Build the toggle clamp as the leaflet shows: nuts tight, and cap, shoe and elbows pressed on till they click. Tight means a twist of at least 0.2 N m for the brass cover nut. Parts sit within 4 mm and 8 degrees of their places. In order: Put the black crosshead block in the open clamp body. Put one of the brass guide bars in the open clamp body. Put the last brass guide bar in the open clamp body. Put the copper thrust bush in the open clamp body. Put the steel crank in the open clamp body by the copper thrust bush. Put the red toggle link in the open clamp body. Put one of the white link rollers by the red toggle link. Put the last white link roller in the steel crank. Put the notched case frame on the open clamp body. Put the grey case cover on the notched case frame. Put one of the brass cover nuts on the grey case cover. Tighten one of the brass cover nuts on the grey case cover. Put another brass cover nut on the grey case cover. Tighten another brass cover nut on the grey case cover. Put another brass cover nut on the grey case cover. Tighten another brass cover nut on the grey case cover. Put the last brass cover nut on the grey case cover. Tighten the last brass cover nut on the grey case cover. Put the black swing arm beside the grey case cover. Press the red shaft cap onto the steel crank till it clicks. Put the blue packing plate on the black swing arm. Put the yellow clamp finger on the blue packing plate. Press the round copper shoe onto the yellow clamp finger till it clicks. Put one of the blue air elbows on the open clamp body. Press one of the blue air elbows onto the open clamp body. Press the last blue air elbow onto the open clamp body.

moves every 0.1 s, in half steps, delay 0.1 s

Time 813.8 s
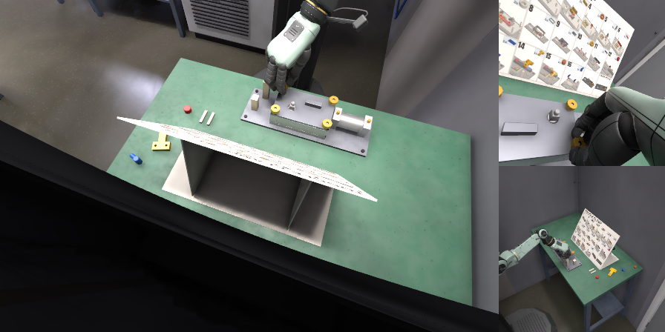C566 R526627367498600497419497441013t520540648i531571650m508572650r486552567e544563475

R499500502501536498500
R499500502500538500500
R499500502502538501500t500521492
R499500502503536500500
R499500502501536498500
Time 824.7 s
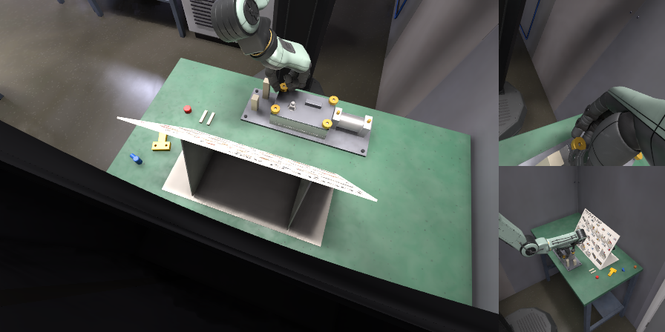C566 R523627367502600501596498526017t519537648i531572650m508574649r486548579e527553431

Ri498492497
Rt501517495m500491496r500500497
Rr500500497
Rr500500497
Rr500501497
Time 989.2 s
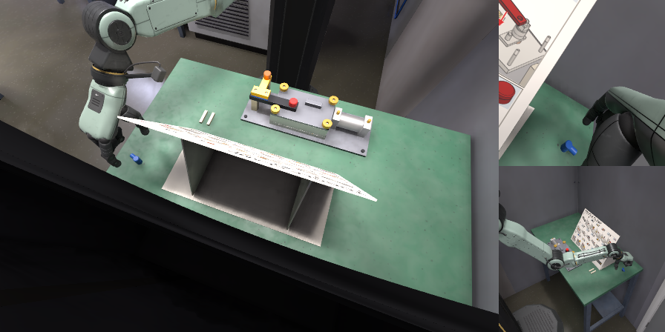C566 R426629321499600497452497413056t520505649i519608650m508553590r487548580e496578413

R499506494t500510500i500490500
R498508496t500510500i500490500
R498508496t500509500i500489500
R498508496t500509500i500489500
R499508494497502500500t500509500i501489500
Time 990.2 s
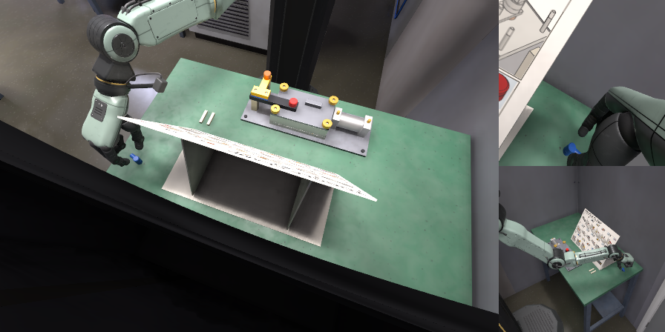C566 R425633318499600496450496413017t519531649i520581651m508552590r487548580e495576411

R498508496t500499500i500499500m501500500r500500501
R500508497t500499501m500500501r500500501
R500508500t500498501i499504501m500500501r500500501
R500506500
R498504499i500501500
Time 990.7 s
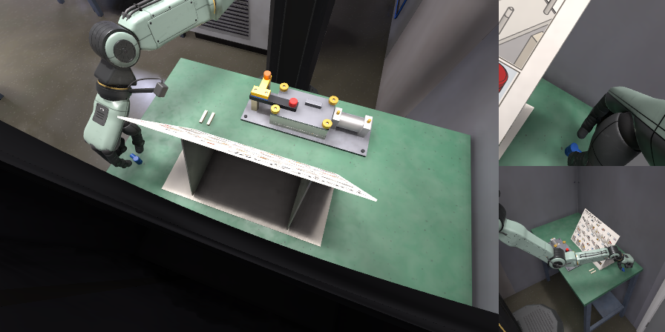C566 R425635317499600496450496413013t519533649i520578650m508552590r487548580e495576411

R500502497
hold
hold
hold
R502502501
hold
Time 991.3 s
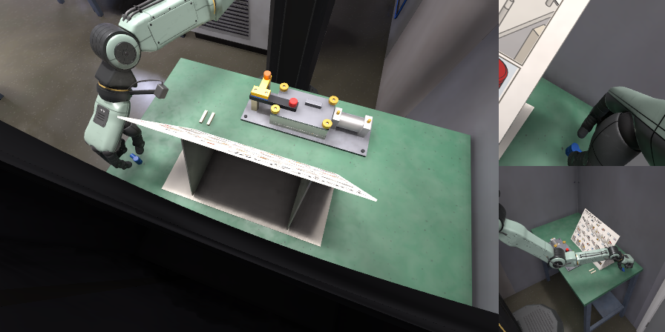C566 R425636317498600496450495413013t519533649i521579650m508552590r487548580e494575410

R500504500
R499506502
R500508503
R502508501
R500508500
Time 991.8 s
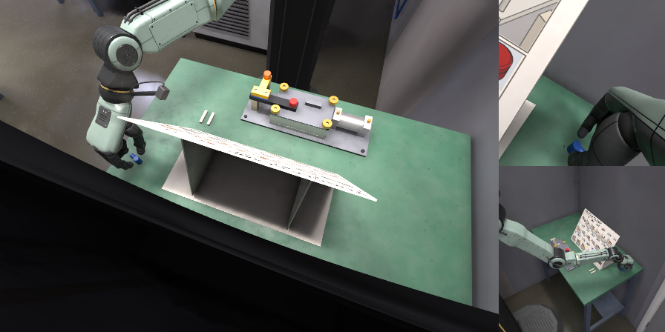C566 R425638318499600496450496413013t519533649i521579650m508552590r487548580e495576411

R500506500
R500504500
R500504500
hold
hold
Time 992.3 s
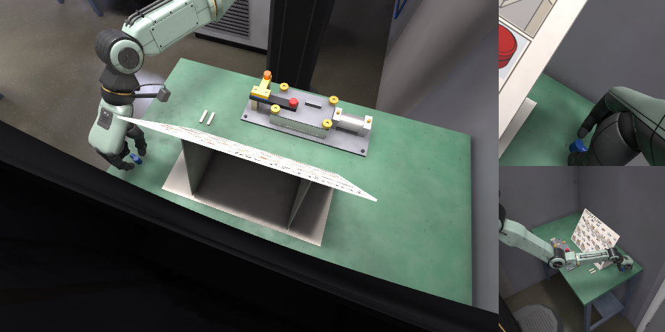C566 R425640318499600496450496413013t519533649i521579650m508552590r487548580e494576410

hold
R501498498t500504500i500496500
Rt500505500i500494500
Rt500505500i501494500
Rt500505500i501494500
Rt500504500i501494500
Rt500500499i500496500
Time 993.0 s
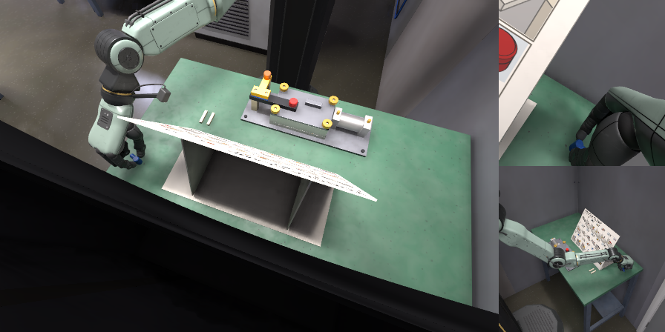C566 R425639317498600496450495413005t520538649i521573650m508552590r487548580e494576410

Rt500504498i500495498m500500499r500500499
R500500500t501510497i502491496m500500496r500500497
Rt501514496i502489495r500500496
Ri502489496m500500496
Rm500500496r500500497
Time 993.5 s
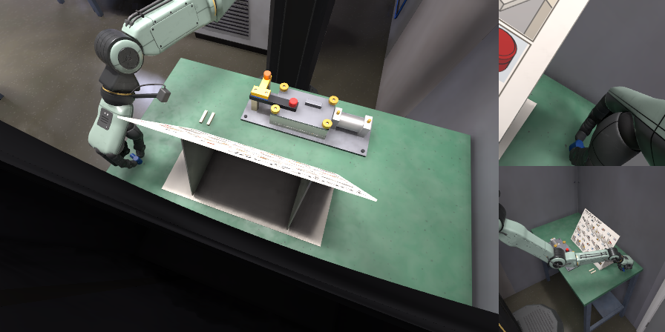C566 R425639317498600496450495413003t520540648i522569650m508553587r487548578e494575410

Rm500500496r500500497
Rm500500496r500500497
Rm500500496r500501497
Rm500500496r500501497
hold
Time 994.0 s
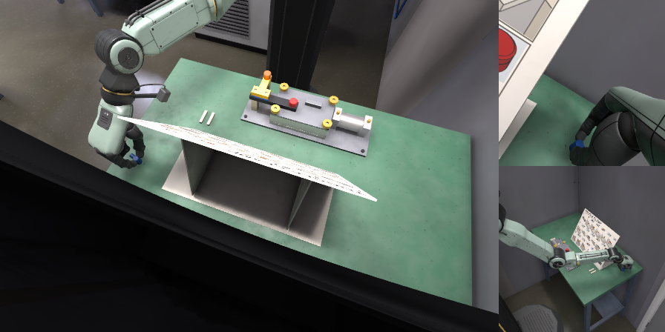C566 R425639317498600496450495413002t519540648i522570650m508553580r487549572e494575410

Rt502512497m500501497r500501497
hold
hold
R500498500r500502499
R500496500
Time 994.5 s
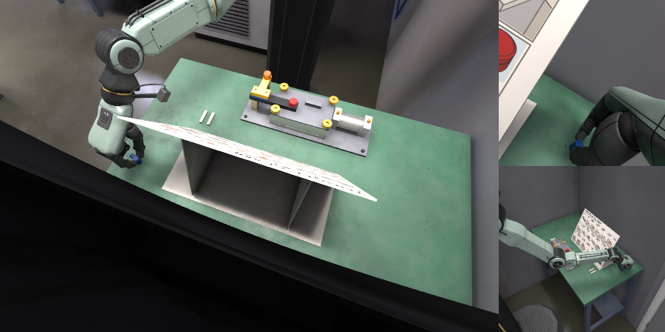C566 R425639317498600496450495413002t520541648i522570650m508554576r487550568e494575410

R500492500
R500488503
R502482507
R503478510
R504476511
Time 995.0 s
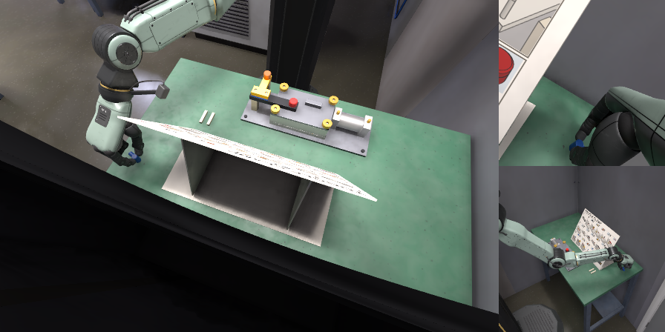C566 R425637318498600496450495413002t520541648i522570650m508554576r487552568e495576411

R504478511
R503484510
R502488507
hold
hold
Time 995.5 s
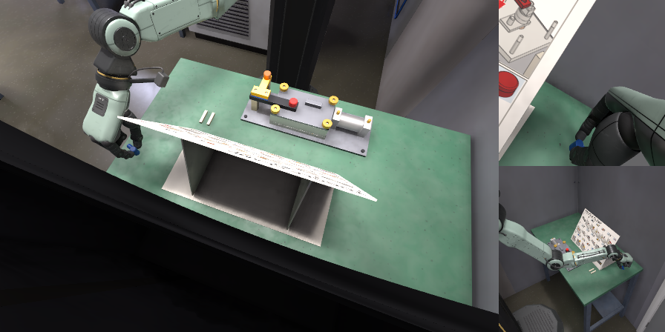C566 R426631321498600495450495413002t520541648i522570650m508554576r487552568e497578413

hold
hold
R506494512501496498500
R514490525501490498500
R525482541500482500500
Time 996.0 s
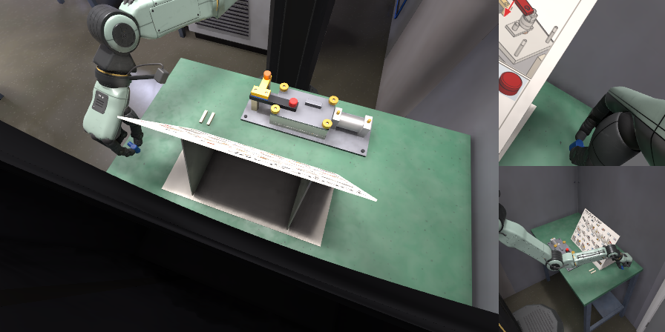C566 R427631322499600496451496413002t520541648i522570650m508554576r487552568e497579414

R535476556502476501500
R539472564500474500500
R540472567501472498500
R541472568501468498500
R543470569501468498500
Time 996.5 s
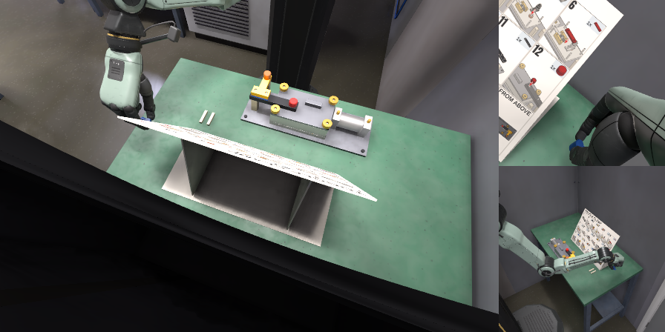C566 R436624337498600496471495404002t520541648i522570650m508554576r487552568e502586425

R547470565502468497500
R553472557502468497500
R563478539502468497500
R574484521504468498500
R581488508503468500500
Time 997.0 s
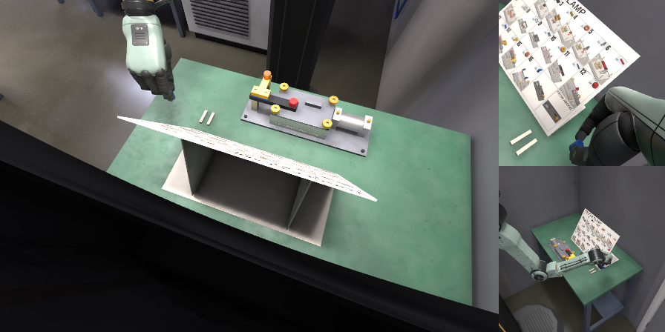C566 R452616354500600496504496400002t520541648i522570650m508554576r487552568e508591434

R586492502501468498500
R587492500502468497500
R589490501502468497500
R589490501500468497500
R588492499500468497500
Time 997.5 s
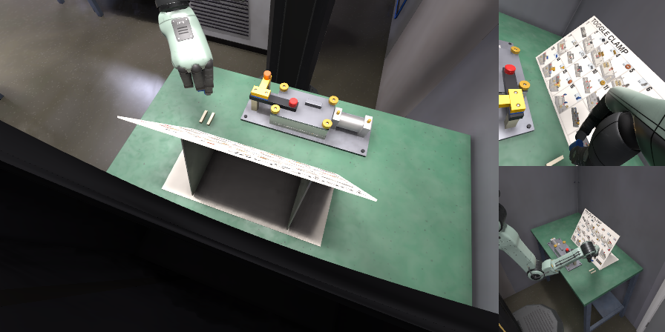C566 R476613355500600497534497406002t520541648i522570650m508554576r487552568e515593436

R588492499501468498500
R588492499501468498500
R585496496500470497500
R580500493500472497500
R576504492501472498500
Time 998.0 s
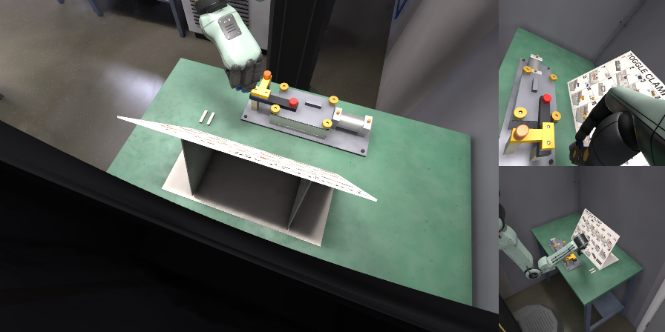C566 R497611355501600497558497418002t520541648i522570650m508554576r487552568e522595437

R574506491501472498500
R574508491500474497500
R574508491500474497500
R576508492501474498500
R577508490501476498500
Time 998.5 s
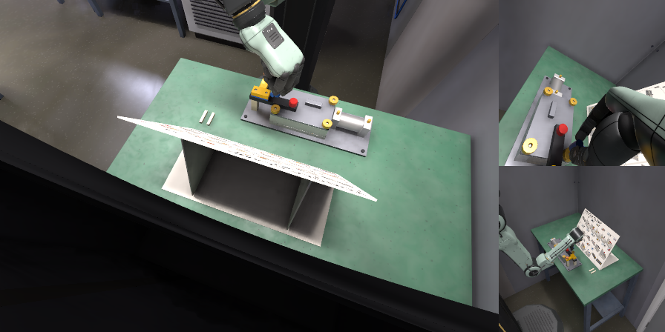C566 R520613352502600498578497438002t520541648i522570650m508554576r487552568e527595435

R574508491500476497500
R572508491498476499500
R572508491498476499500
R570508493500476497500
R563508492501478498500
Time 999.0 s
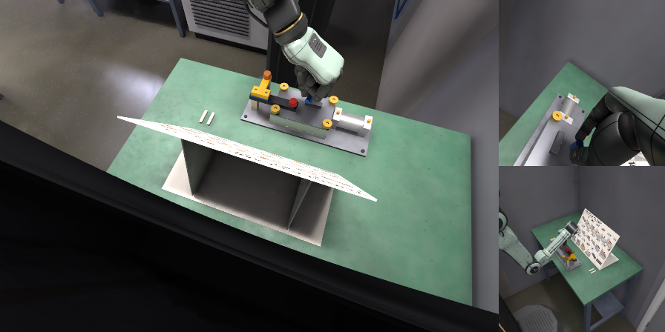C566 R538615350502600499590497456002t520541648i522570650m508554576r487552568e531595433

R553508492501482498500
R542510494500486497500
R532512497498490499500
R527514498498492499500
R526512499500492497500
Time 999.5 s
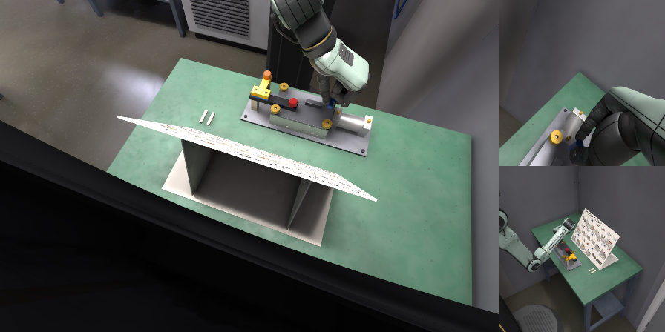C566 R552618348503600500596497471002t520541648i522570650m508554576r487552568e534594430

R526512499500492497500
R524512498500494500500
R517508498500496500500
R510504500
R504502501498498499500
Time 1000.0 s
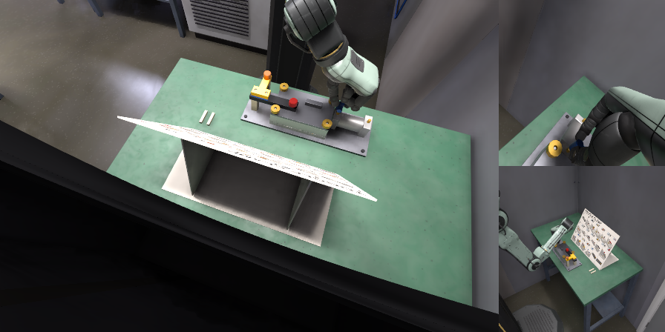C566 R559621347504600500597496478002t520541648i522570650m508554576r487552568e535594429

hold
hold
R500502500
R500506500501500498500
R500508500
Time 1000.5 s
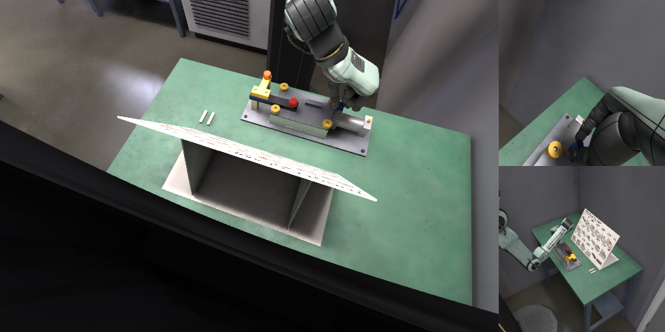C566 R559622347504600499598496478002t520541648i522570650m508554576r487552568e535594429

R500506500500498500500t503512497i501489497
hold
hold
hold
R500502500
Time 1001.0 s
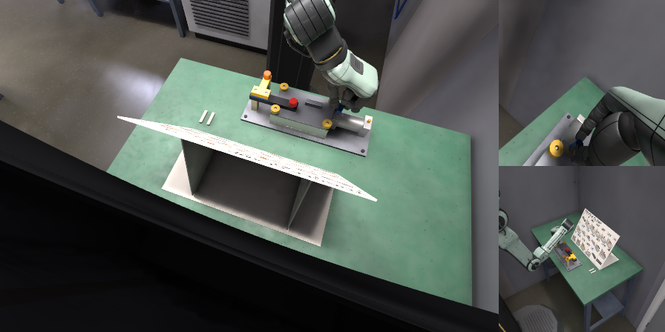C566 R559623347505600500598495479002t521541648i521570650m508554576r487552568e535594429

hold
R499504502
R499504502
R500504500t500511497i502488496
hold
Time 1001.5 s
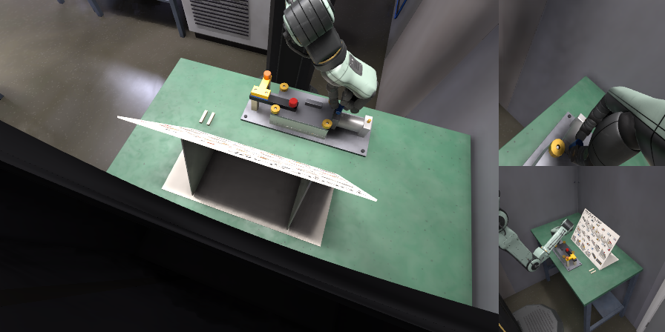C566 R559624348505600500598495479002t521541648i521571650m508554576r487552568e535595430

R500502500
hold
hold
R500502500
hold
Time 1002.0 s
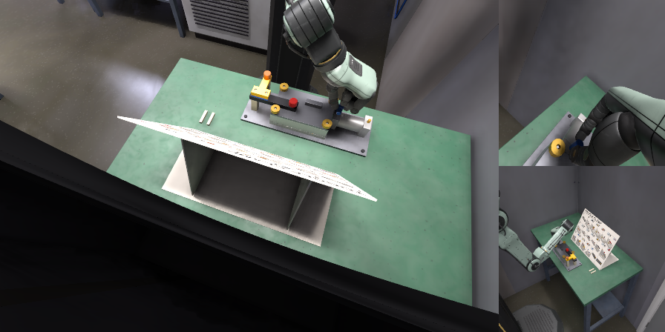C566 R559624347505600500598495479002t520541649i521570650m508554576r487552568e535595430

R500504500
hold
R500504500
hold
R500502500
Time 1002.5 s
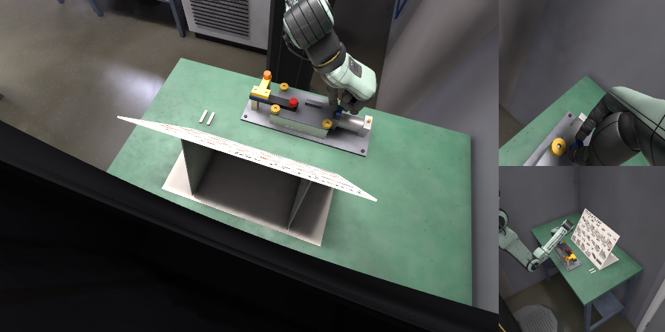C566 R559625347505600500598495479002t520541649i521570650m508554576r487552568e535595430

hold
hold
hold
hold
R500502500
hold
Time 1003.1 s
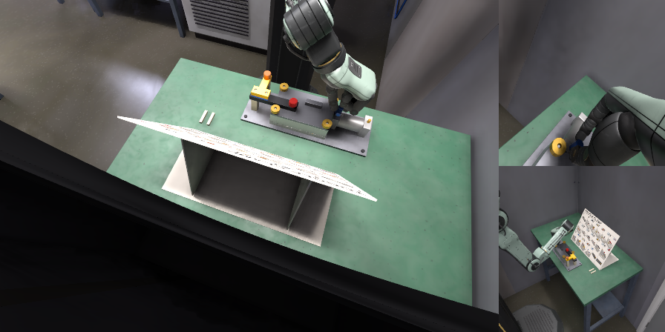C566 R559625347505600500598495479002t520541649i521570650m508554576r487552568e535595430

R498502499t500509497i501491497
Rt500503499i500497499
R499500502t500499500i500501500
hold
R500500500t500499500
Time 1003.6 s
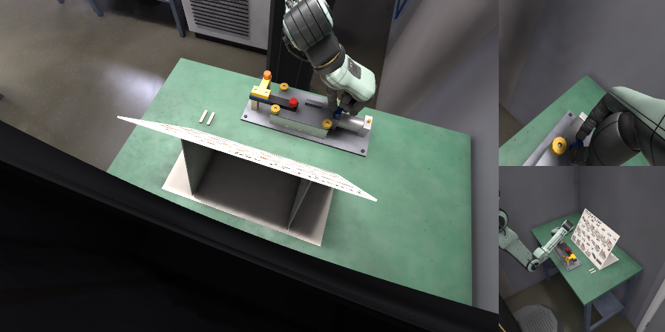C566 R559626347505600500598495479004t520540649i521572650m508554576r487552568e535595430

Rt500499500i500501500
Rt500497500i499503500
Rt500494500i499508499m500499503r500498503
Rm500500505r500497507
Ri500504500m500497507r500497508
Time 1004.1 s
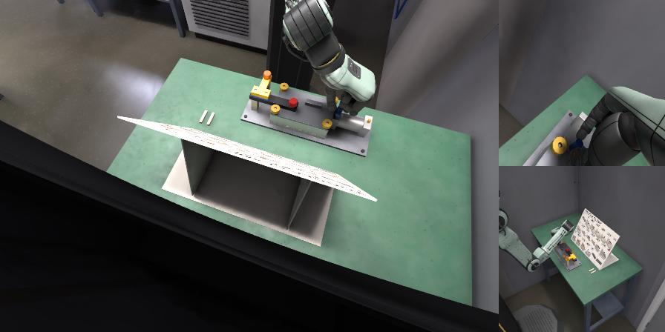C566 R559626347505600500598495479009t520536649i521575650m508553577r487552568e535595430

Rm500499508r500499507
Rm500501505r500500505
Rm500502504r500500503
Rm500500503
Rm500500502
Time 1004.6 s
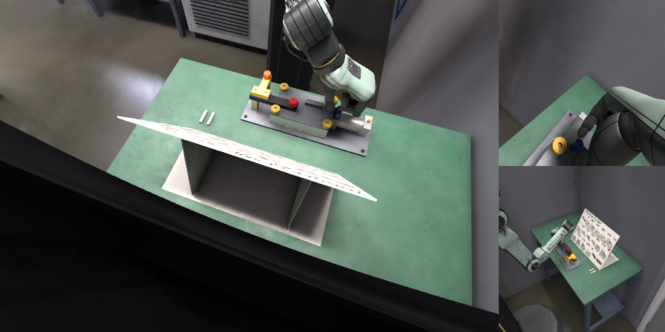C566 R559626347505600500598495479014t520533649i521580650m508553586r487549579e535595430

Rm500500502
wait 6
Rt500501500i500499500
R503500500t500505500i500495500
hold
R500500500t499504500i500495500
Rt500504500i501495500
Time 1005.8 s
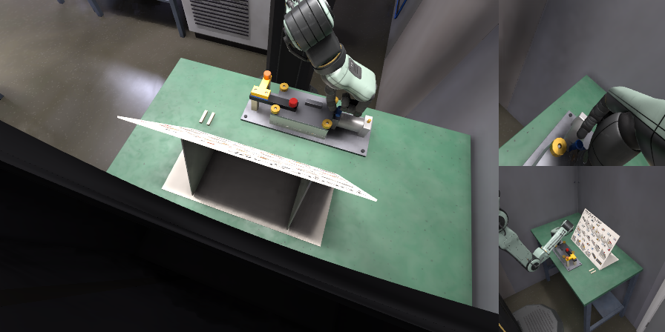C566 R559626347505600500598495479009t520537649i521576650m508553589r487549579e536595430

Rt500504500i501495500
Rt500504500i501495500
Rt500503499i500496499
Rt501509497i501490497m500500497r500500498
Rt502516495i503484494m500499496r500500496
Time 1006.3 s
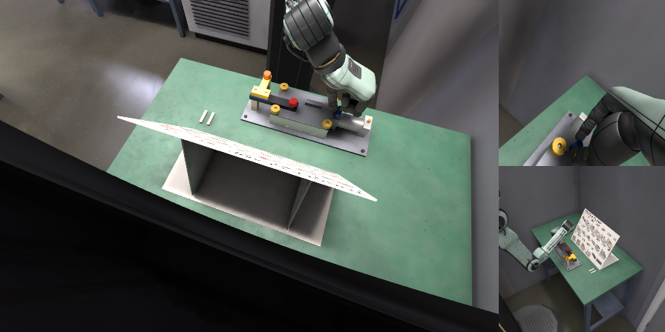C566 R559626347505600500598495479003t519540649i522571651m508553589r487549579e536595430

Rt502517494i503483493
Rt502518494i503483493m500500496r500500497
Ri502483494m500500496r500500497
Rm500500496r500500497
Rm500500496r500501497
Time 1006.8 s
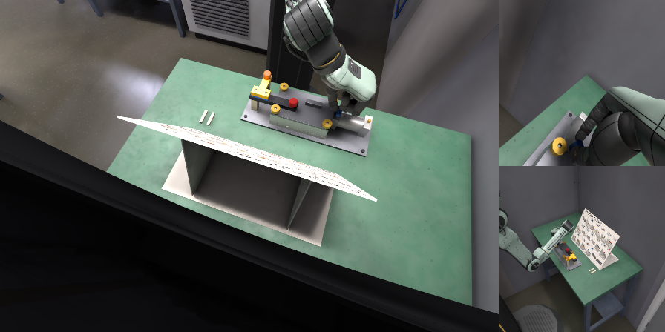C566 R559626347505600500598495479001t519541648i522570650m508552584r487549575e536595430

R500500500500494500500m500500496r500501497
R500500500500488500500
R500500500500486500500m500501497r500501497
R500502500501488498500
hold
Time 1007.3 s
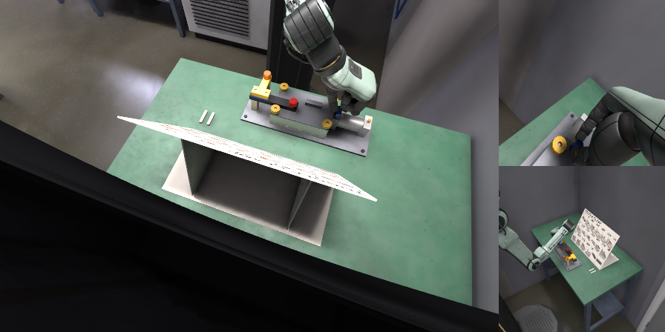C566 R559626347505600500599495486001t519541648i521570650m508553578r487550570e535594428

R500500500502498501500m500501499r500501499
hold
R500500500500500500500
hold
hold
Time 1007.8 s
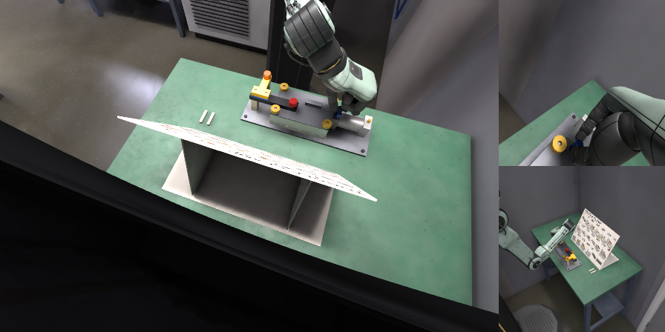C566 R559626347505600501599495489002t519541648i521570650m508554576r487551568e535594427

R500502500t504521493i504479492
R500504500t504522492
R500504500
R500506500i503478491
Rt503522492
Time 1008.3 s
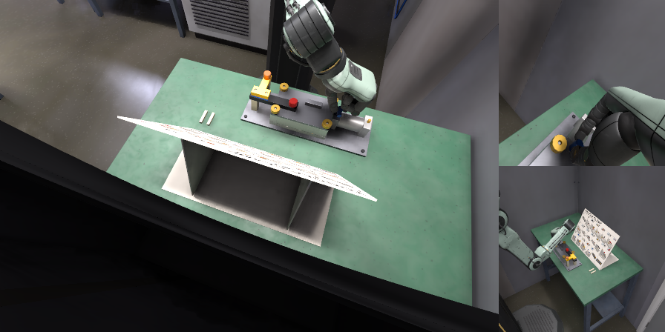C566 R559626347505600501599495489002t519542648i523570650m508554576r487551568e535594427

hold
hold
R500506500
hold
R500508500
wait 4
R500510500
Rt505522492
hold
R500512500
hold
hold
hold
R500510500
R500508500
R500506503
R500504503
R500502500
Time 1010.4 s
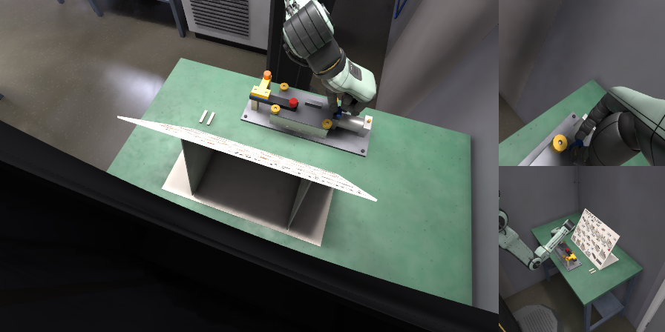C566 R559627347505600500599495489002t519542648i522569650m508554576r487551568e535594427

R500500500
R500498503
R499496502
hold
hold
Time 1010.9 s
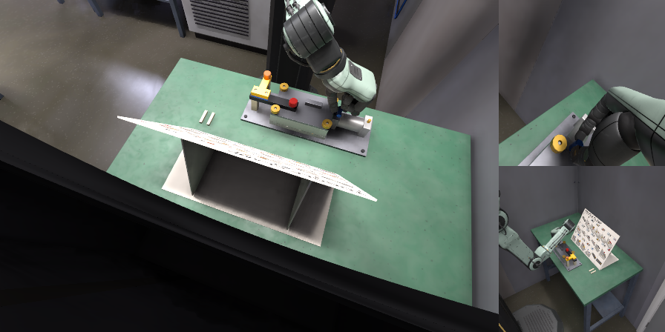C566 R559626347505600501599495489002t520541648i522570650m508554576r487551568e535594427

hold
R500498500
R500500500t504517495i502484494
Rt501506498i500494498
Rt500499500i500501500
hold
Ri500501500
Rt500499500
Rt500497500i500502500
Rt500493500i499507500m500499503r500499503
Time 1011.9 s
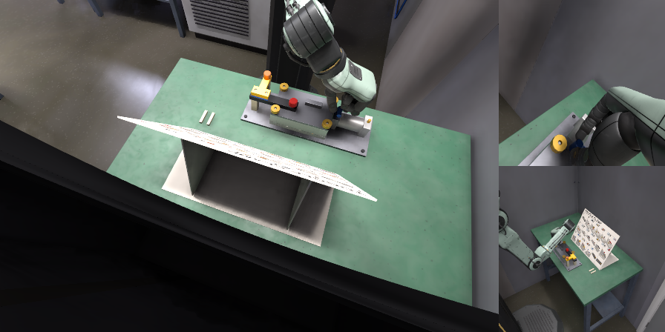C566 R559626347505600501599495489006t519539648i522572650m509554576r487551568e535594427

Ri499508499m500498505r500498507
Rt501497500i499505500m500499509r500497508
Rt500499500r500499507
Ri499500500m499500507r500499505
Rr500500503
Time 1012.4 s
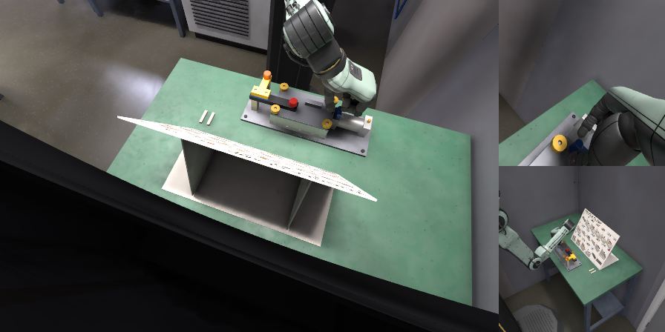C566 R559626347505600501599495489015t519533648i521580650m508553585r487549577e535594427

Rr500500502
Rm500500502
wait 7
Rt500503500i500498500
Rt500504500i500496500
Rt500504500
Rt500504500i500496500
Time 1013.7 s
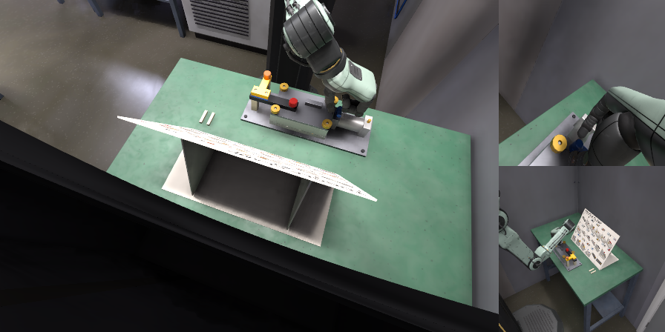C566 R559626347505600501599495489013t519534648i520579650m508552590r487549580e535594427

Rt500503500i500496500
Rt500503500i501495500
Rt500503500i501495500
Rt500504500i501495500
Rt500502499i500498499
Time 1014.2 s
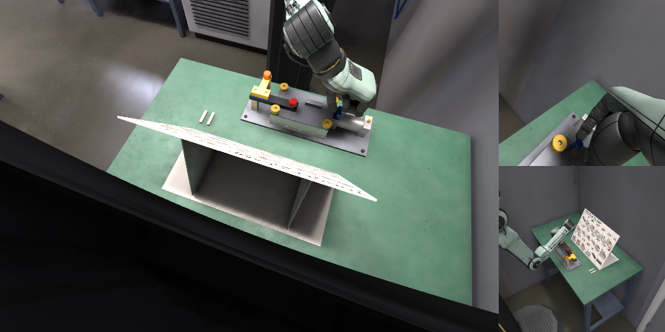C566 R559626347505600501599495489004t519539649i521572650m508552590r487549580e535594427

Rt501508498i501492497m500500497r500500498
Rt501515495i502485494m500499496r500500496
Rt502517494i503484494
Ri503484494m500500496r500500496
Rt502516495m500500496r500500497
Rm500500496r500500497
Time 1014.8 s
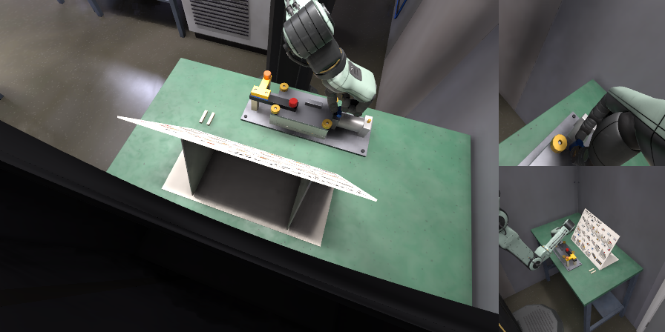C566 R559627347505600501599495489000t520541648i522570650m508552585r487549575e535594427

Rm500500496r500501497
hold
Rm500500496r500501497
hold
R500498503m500501497r500501497
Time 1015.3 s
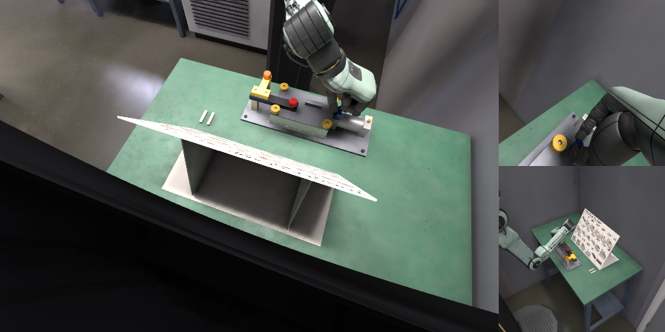C566 R559627347505600501599495489001t520541648i522570650m508552580r487550571e535594427

hold
hold
Rm500501499r500501499
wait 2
R502498501500504500500
R502498501500510500500
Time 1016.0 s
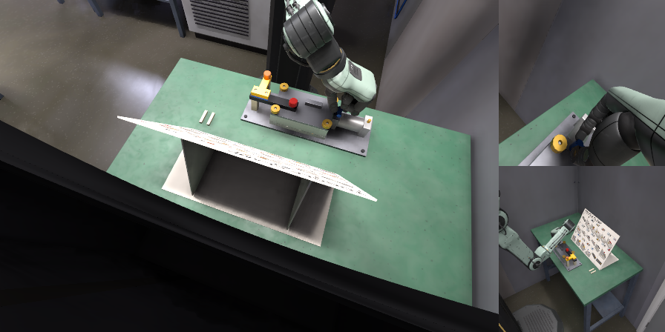C566 R559627347505600501599495489002t519541648i522570650m508554576r487551567e535594427

R500498503500512500500
R502498501500512500500
R502498501500508500500
hold
hold
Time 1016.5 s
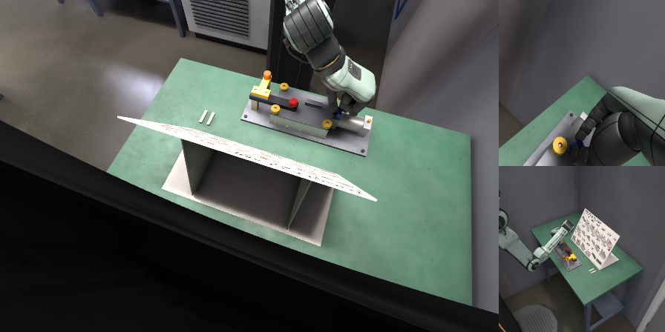C566 R559626347505600501598495480002t518541648i522570649m508554576r487552567e536595430

Rt502508498i501492498
Rt501500500i500499500
Rt500499500i500501500
hold
Rt500500499i500501500
Rt501500500i500501500
Rt501496500i500505500m500500501r500500501
Rt501494500i499506500m500500502r500498506
Rt501495500m500499508r500497508
Ri499503500m500499506r500497508
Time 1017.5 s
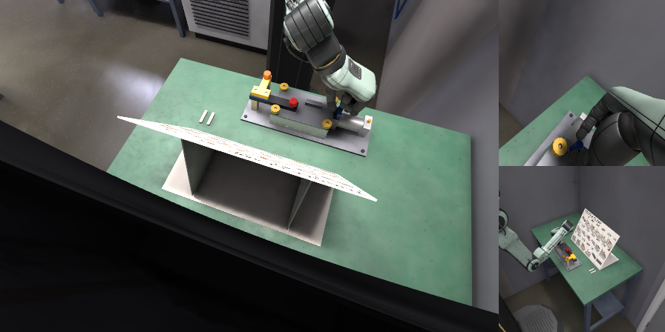C566 R560626347505600500598495480009t518536648i522574650m508554576r487551568e536595430

Rm500497506r500499506
Ri499501500m500498505r500500504
hold
Rm500500503
Rm500501502r500500501
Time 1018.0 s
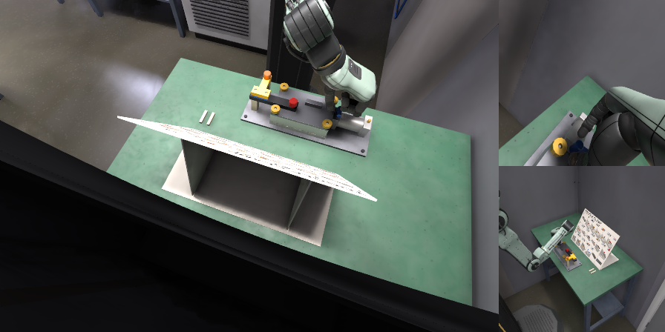C566 R560626347505600500598495480013t519533648i520579650m508550587r487548579e536595430

hold
Rm500501501
Rm500501501
Rm500501501
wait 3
R500496500
R500492500
R500486500
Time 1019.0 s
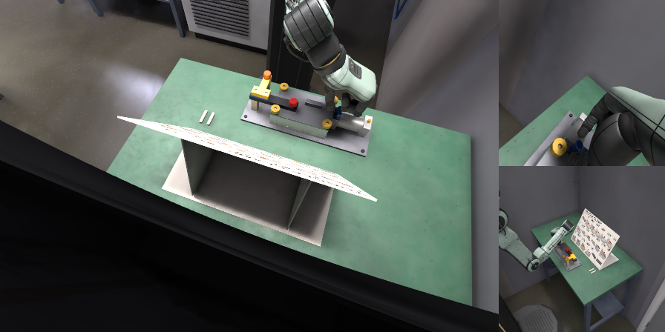C566 R560626347505600500598495480014t519533648i520579650m508552589r487548580e536595430

R500482500
R501480498
R505478494497502500500
R512478481493508502500
R518482469492514504500
